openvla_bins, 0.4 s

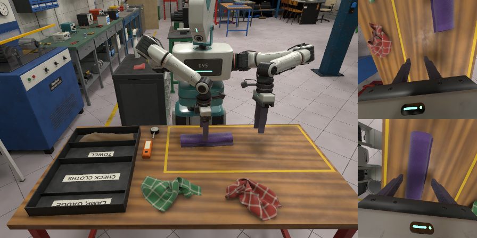R 126 62 1103, 6 80 59, 5 59 -81, 98. L 358 41 983, 0 94 34, 0 -34 94, 47. Base. Camera 1535, -2 -85 -53

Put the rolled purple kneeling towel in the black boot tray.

138 126 132 116 128 130 209 136 124 118 101 132 125 100 128 128 128
